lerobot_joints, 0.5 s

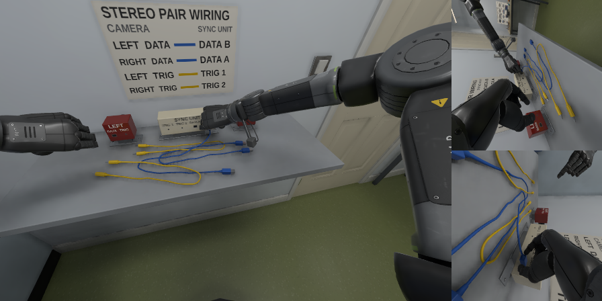R joints 130 26 -144 87 32 13 29, 655 -97 56, 74 8 -66, -6 100 4, 13, tips 15 27 124, 15 66 125, 7 43 67, -10 42 60, -22 40 54. L joints 87 69 -59 114 98 -56 -60, 513 235 133, 71 0 -70, -1 100 -1, 10, tips 15 -29 124, 15 -65 125, 6 -44 74, -10 -40 66, -22 -39 60. Torso joints 230. Base. Camera 129 -20 396, 73 -20 -65, -24 -97 3
{"right_j1.pos": 130.1, "right_j2.pos": 26.1, "right_j3.pos": -144.4, "right_j4.pos": 86.5, "right_j5.pos": 32.1, "right_j6.pos": 13.1, "right_j7.pos": 28.5, "right_grip.pos": 14, "right_thumb_x.pos": 15.2, "right_thumb_y.pos": 26.7, "right_thumb_z.pos": 124.4, "right_index_x.pos": 15.3, "right_index_y.pos": 66.5, "right_index_z.pos": 125.5, "right_middle_x.pos": 6.6, "right_middle_y.pos": 43.4, "right_middle_z.pos": 67.1, "right_ring_x.pos": -9.8, "right_ring_y.pos": 41.9, "right_ring_z.pos": 59.6, "right_little_x.pos": -21.9, "right_little_y.pos": 40.4, "right_little_z.pos": 54.2, "left_j1.pos": 87.4, "left_j2.pos": 69.2, "left_j3.pos": -59.5, "left_j4.pos": 113.8, "left_j5.pos": 98.0, "left_j6.pos": -55.9, "left_j7.pos": -60.4, "left_grip.pos": 11, "left_thumb_x.pos": 14.9, "left_thumb_y.pos": -28.7, "left_thumb_z.pos": 124.4, "left_index_x.pos": 15.4, "left_index_y.pos": -64.7, "left_index_z.pos": 125.3, "left_middle_x.pos": 6.4, "left_middle_y.pos": -43.6, "left_middle_z.pos": 74.5, "left_ring_x.pos": -10.1, "left_ring_y.pos": -40.2, "left_ring_z.pos": 65.9, "left_little_x.pos": -21.6, "left_little_y.pos": -39.1, "left_little_z.pos": 59.6, "t1.pos": 230.3, "forward.pos": 0.0, "left.pos": 0.0, "turn_left.pos": 0.0}

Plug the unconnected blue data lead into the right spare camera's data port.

{"right_j1.pos": 132.6, "right_j2.pos": 26.1, "right_j3.pos": -145.0, "right_j4.pos": 89.1, "right_j5.pos": 33.0, "right_j6.pos": 10.4, "right_j7.pos": 30.0, "right_grip.pos": 14, "right_thumb_x.pos": 15.3, "right_thumb_y.pos": 27.0, "right_thumb_z.pos": 124.4, "right_index_x.pos": 15.2, "right_index_y.pos": 66.4, "right_index_z.pos": 125.4, "right_middle_x.pos": 6.6, "right_middle_y.pos": 43.5, "right_middle_z.pos": 72.4, "right_ring_x.pos": -9.8, "right_ring_y.pos": 41.5, "right_ring_z.pos": 65.2, "right_little_x.pos": -21.7, "right_little_y.pos": 39.7, "right_little_z.pos": 57.9, "left_j1.pos": 87.4, "left_j2.pos": 69.2, "left_j3.pos": -59.5, "left_j4.pos": 113.9, "left_j5.pos": 98.0, "left_j6.pos": -55.9, "left_j7.pos": -60.4, "left_grip.pos": 11, "left_thumb_x.pos": 14.8, "left_thumb_y.pos": -28.6, "left_thumb_z.pos": 124.4, "left_index_x.pos": 14.7, "left_index_y.pos": -65.3, "left_index_z.pos": 125.8, "left_middle_x.pos": 6.3, "left_middle_y.pos": -43.5, "left_middle_z.pos": 74.5, "left_ring_x.pos": -10.1, "left_ring_y.pos": -40.2, "left_ring_z.pos": 66.3, "left_little_x.pos": -21.4, "left_little_y.pos": -39.1, "left_little_z.pos": 59.7, "t1.pos": 230.3, "forward.pos": 0.1, "left.pos": -0.1, "turn_left.pos": 0.0}
